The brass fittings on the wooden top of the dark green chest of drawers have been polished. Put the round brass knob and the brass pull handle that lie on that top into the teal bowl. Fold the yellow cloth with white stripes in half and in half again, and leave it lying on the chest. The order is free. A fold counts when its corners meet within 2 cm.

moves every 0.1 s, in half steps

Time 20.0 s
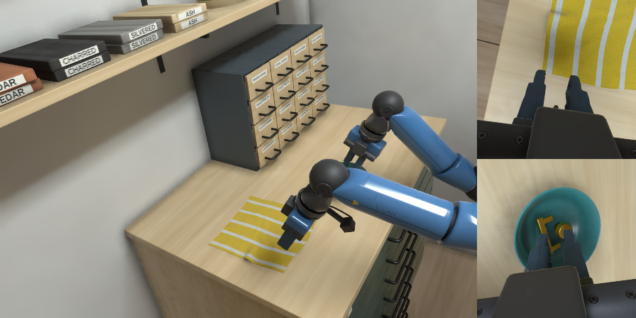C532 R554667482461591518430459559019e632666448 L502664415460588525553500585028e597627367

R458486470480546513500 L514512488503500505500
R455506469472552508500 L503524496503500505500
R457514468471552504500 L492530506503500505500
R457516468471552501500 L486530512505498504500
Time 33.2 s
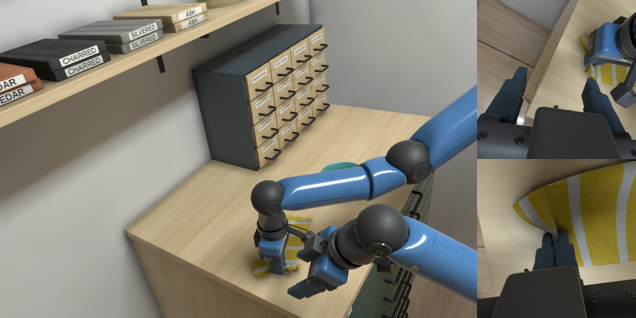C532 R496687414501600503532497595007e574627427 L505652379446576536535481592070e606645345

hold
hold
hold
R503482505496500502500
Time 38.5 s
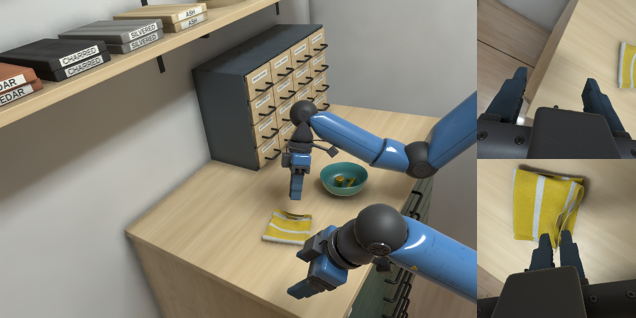C532 R513669460479593470491529595014e595648457 L505652379447577536535481592070e606645345

R499504485527450513500
R499504485526450511506
R499504485525450509500
R499504485526450507500
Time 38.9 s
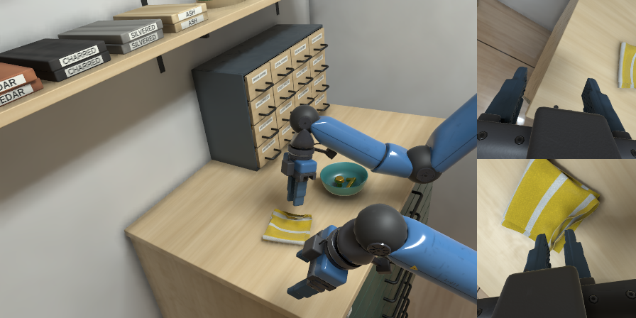C532 R512670457480596481453508588022e594649453 L505652379447577536535481592070e606645345

R498504483525450505500
R498504483525448505505
R499504485524448503500
R499506485522450500503
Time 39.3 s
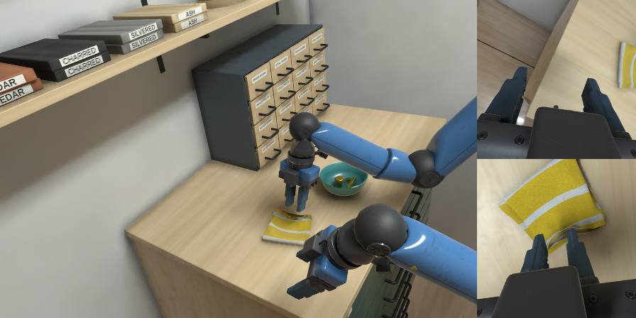C532 R512672453482598492423491563027e594649448 L505652379447577536535481592070e606645345

R498506488521450498500
R498510488519456497500
R500524487511472487500
R500540487503486480500
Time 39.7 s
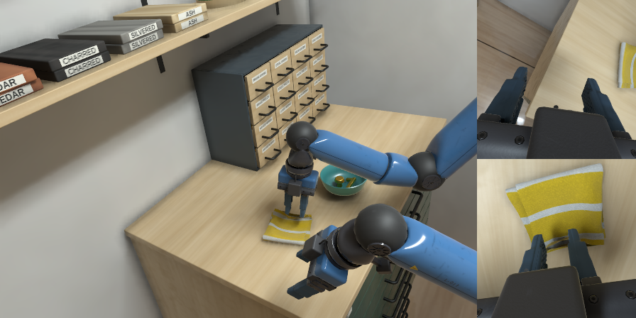C532 R512675450488599500407489534030e592648445 L505652379447576536535481592070e606645345

R498544492501496479500
R499540498499500485500
R504524507498500492500
R507510517
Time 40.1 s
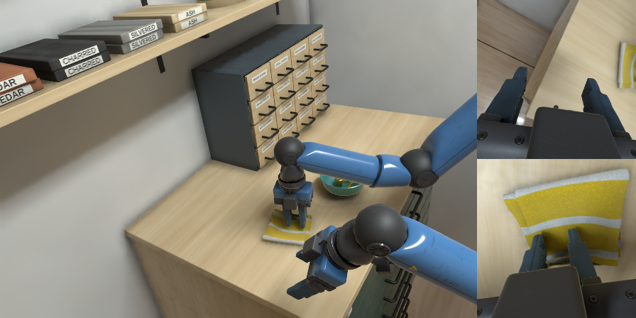C532 R512683450500600500405500532030e589645445 L505652379447577536535481592070e606645345

R509504522
R510502524
R507504523
R504510516
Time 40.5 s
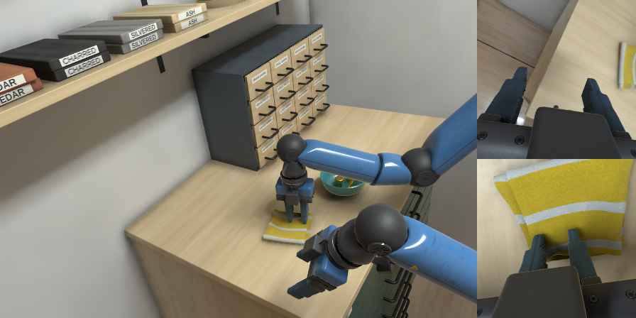C532 R513684455500600499405500532030e590646447 L505652379447576536535481592070e606645345

R503514510
R505512504
R503508501
hold
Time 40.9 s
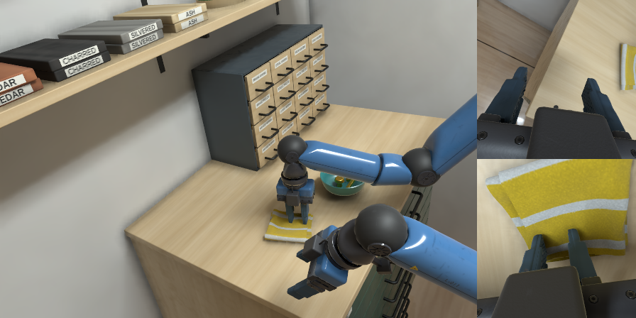C532 R514686456500600500405500532030e591647447 L505652379446576536535481592070e606645345

hold
hold
R503484501502500504500
R503460501503502510505
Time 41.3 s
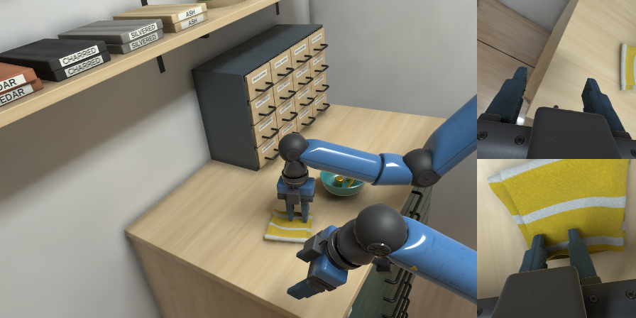C532 R514684456498600500405498532030e591647447 L505653379447577536535481592070e606645345

R510436502501506524500
R520424503501514538520 L502498499
R528434506498532535500
R529450508494548528512
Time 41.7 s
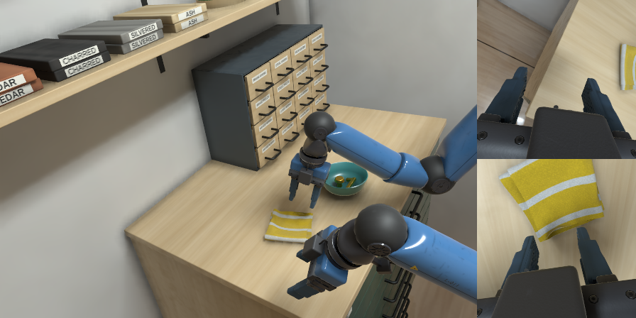C532 R518669457474596503416476549056e600653447 L505652379447576536535481592070e606645345

R527460509490554523500
R526462507484554522510
R526464507483550520500
R526466507484546517505
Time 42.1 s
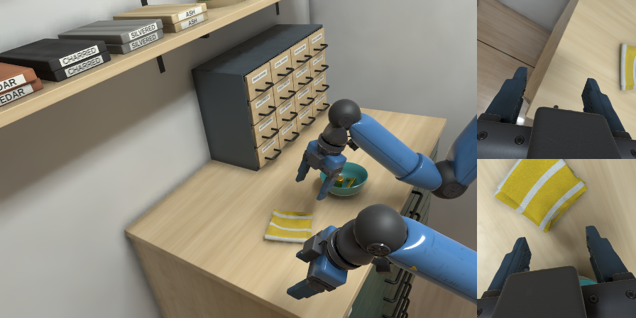C532 R524661459460591506447472580075e608658447 L505653379447577536535481592070e606645345

R522472507487536514500
R515482503491524509500
R507492501496512505500
hold
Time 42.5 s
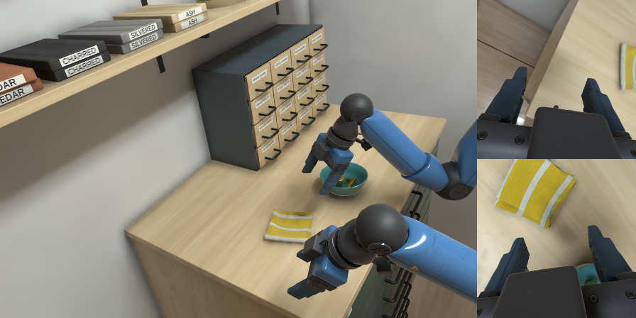C532 R527657459455589507462474589075e611660446 L505652379447576536535481592070e606645345

hold
hold
R497508499504488495492
R492518497509476491476
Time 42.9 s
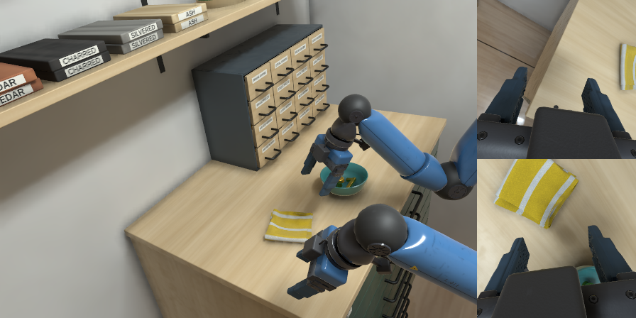C532 R526659459457590507456473586075e610659446 L505652379447576536535481592070e606645345

R487526496513464486500
R481534494518454482460
R481540494518448479500
R481540494517444480466
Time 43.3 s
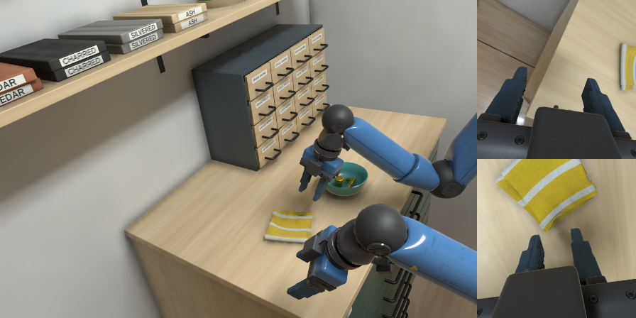C532 R523666458467594505429471564036e606657446 L505652379447577536535481592070e606645345

R483538493513446482500
R484536495510452481490
R487544496504468478500
R490550498499486476500
